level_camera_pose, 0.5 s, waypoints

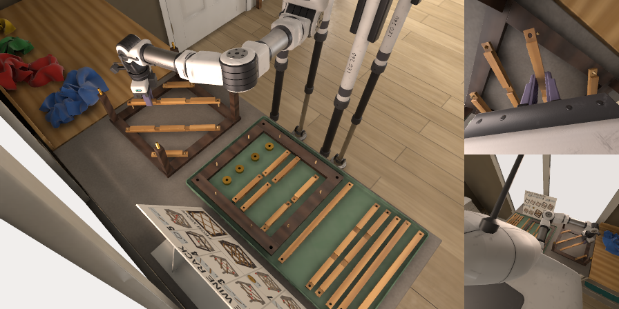R -325 868 797, 0 100 0, 1 0 100, 15. Base. Camera 934, -3 84 54, 100 4 0
R419717449500600500501500600015 B500500500

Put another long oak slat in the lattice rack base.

R419720450500600500501500600000
